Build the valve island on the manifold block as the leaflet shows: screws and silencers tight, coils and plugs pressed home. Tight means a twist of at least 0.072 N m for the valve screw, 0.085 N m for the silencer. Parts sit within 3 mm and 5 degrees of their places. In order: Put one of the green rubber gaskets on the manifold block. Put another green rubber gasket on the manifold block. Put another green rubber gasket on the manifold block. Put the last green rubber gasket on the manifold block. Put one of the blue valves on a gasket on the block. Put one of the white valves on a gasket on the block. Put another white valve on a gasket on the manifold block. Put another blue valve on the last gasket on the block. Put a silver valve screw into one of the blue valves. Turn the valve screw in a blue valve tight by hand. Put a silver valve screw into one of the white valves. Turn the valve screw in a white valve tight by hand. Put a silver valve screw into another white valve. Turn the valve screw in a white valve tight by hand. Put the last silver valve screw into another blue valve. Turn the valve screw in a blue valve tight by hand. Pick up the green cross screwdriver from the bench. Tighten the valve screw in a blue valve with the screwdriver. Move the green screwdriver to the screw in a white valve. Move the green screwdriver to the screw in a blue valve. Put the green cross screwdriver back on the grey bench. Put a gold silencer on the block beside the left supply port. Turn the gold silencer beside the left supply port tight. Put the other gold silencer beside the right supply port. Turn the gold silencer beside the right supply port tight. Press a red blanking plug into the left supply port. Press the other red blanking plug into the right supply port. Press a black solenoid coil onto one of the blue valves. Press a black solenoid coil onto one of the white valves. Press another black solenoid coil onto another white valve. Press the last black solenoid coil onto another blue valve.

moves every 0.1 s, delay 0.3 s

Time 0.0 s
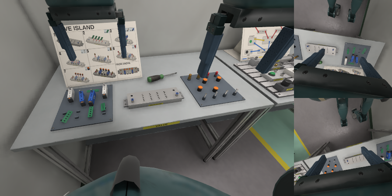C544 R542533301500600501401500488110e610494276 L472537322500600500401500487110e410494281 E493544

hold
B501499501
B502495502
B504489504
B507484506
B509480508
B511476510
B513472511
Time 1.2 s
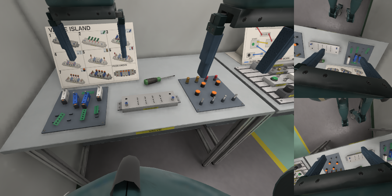C544 R542533301500600501401500488110e611494276 L472537323500600500401500487110e410494281 E493544

B516464515
B516465515
B515466514
B514468513
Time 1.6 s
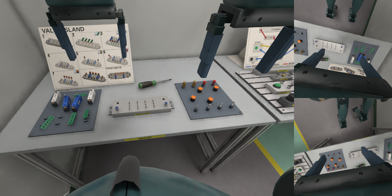C544 R542533301500600501401500488110e611494276 L472537323500600500401500487110e410494281 E493544

B513471511
B512474510
B510478509
B507483507
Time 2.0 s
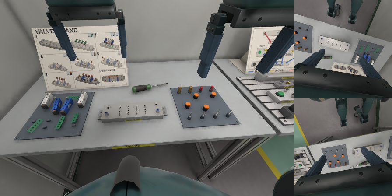C544 R542533301500600501401500488110e610494276 L472537322500600500401500487110e410494281 E493544

B505488505
B503493503
hold
hold
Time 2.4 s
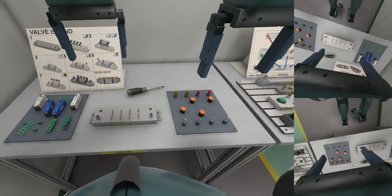C544 R542533301499600500401500488110e610494276 L472537322500600500401500487110e410494281 E493544

hold
hold
hold
E503502
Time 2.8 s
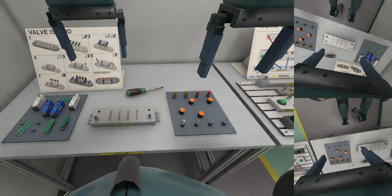C544 R542533301500600501401500488110e610494276 L472537322500600500401500487110e410494281 E493544

E514508
E527515
E529516
hold
hold
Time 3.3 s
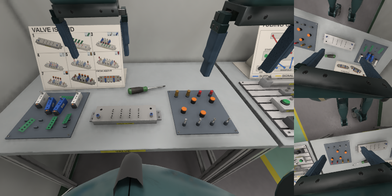C545 R544533300500600501400500491110e612493273 L475537324500600500400500490110e412494284 E495545

hold
hold
hold
hold
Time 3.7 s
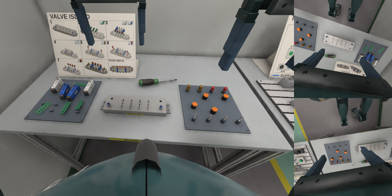C548 R550532297500600501400500500110e615492264 L483536326500600500400500499110e417493292 E500548

hold
R508498505500500500460 L491496501500500500460
R517496510500501500460 L481493502500501500460
R526496516500501500460 L468493503500501500460
R534498521500501500460 L458496503500501500460
R538500524500502500460e512515495 L452498504500501500460e467509484
R539504524500502499460e510513495 L450500504500501500460e468509483
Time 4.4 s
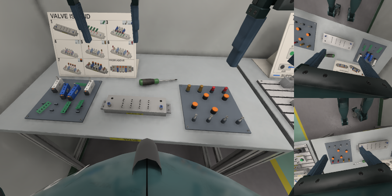C548 R554531299500600501400500501096e617494263 L479534327500600500400500499097e414493291 E500548

R533517520500502499460e511517497 L450500504500500500460e470511483
R525532515500502500460e512520498 L450500504500500501468e473514483
R516542511500502500500e511521497 L450500505500501501500e476513484
R510546506e510520498 L451502505e478513484
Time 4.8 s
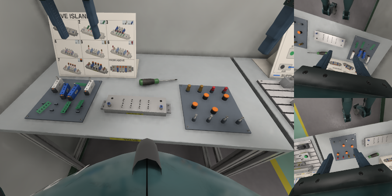C548 R570531309499600500400499503060e622501261 L459533328500600500400500501061e400497285 E500548

R505544503500501499500 L453511504500501500500e478516484
R503540501 L458522504500502500500e479519485
R501530501501501500500 L467533503
R500520501 L475541503500501501500
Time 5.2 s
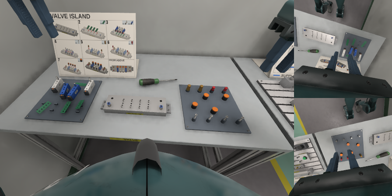C548 R578548314499600500400499506024e627510260 L437533330500600500400500502029e389503277 E500548

R500509500 L482546502500501501500
L487548502500501500500
L491548501
L493549501500501500500e493516495
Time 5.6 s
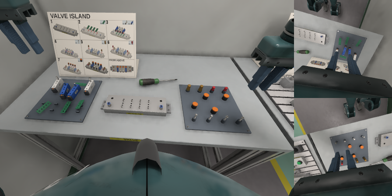C548 R578562314500600500400500507020e629515260 L422547331500600500400500504029e380512272 E500548

R500500500 L495550501e495512496
L497550501
L498547501
L499541501501501500500
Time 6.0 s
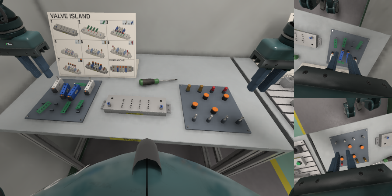C548 R578562314500600500400500507020e629515260 L417568332500600500400500506029e376521269 E500548

L500530500
L500520500
L499509500
L500502500
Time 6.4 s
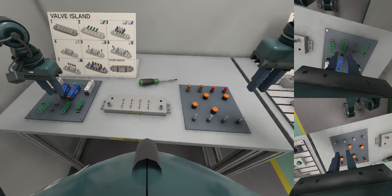C548 R578562314500600500400500507020e629515260 L416589332500600500400500507029e375527269 E500548

hold
hold
L499510499499500500500
L499520498
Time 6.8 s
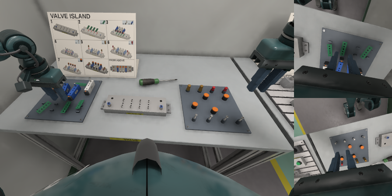C548 R578562314500600500400500507020e629515260 L416594332500600500400500507029e375528269 E500548

L499524498
L500522499
L500516499
L500510500
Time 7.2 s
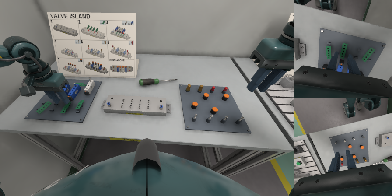C548 R578562314500600500400500507020e629515260 L416600331500600499400500507029e375530270 E500548

L500505500
hold
hold
L500500500500500500484
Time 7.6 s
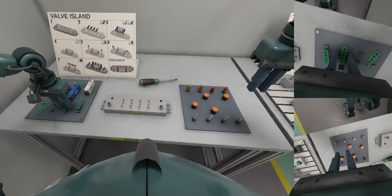C548 R578562314500600500400500507020e629515260 L416606331500600499400500507029e375532270 E500548

hold
hold
hold
hold
